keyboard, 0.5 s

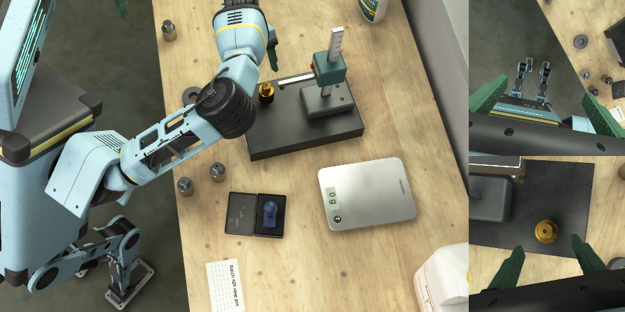R 14 1297 829, 20 93 -32, -85 0 -53, 68. L -327 1031 856, 0 100 0, 81 0 -59, 110. Camera 1429, -4 91 42, 100 4 0

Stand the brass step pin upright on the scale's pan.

R> d4 f13 s8
